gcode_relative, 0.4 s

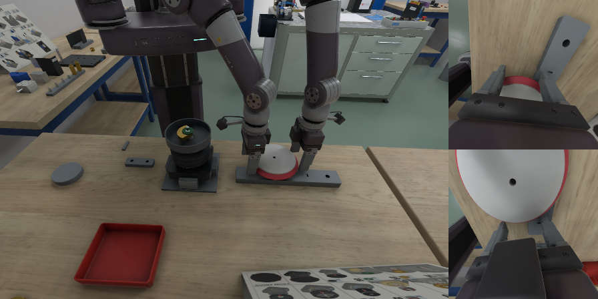R 451 143 39, -1 -2 -100, 98 -20 -1, 71. L 486 299 41, 1 1 -100, 97 -23 1, 71. Base. Camera 851 -71 499, -69 23 -68, 30 95 2

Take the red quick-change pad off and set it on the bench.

T1 G91 G1 X-14.2 Y6.5 Z-0.1 A0.0 B0.0 C0.0 S70.1
T2 G91 G1 X-14.3 Y6.9 Z0.1 A0.0 B0.0 C0.0 S70.5
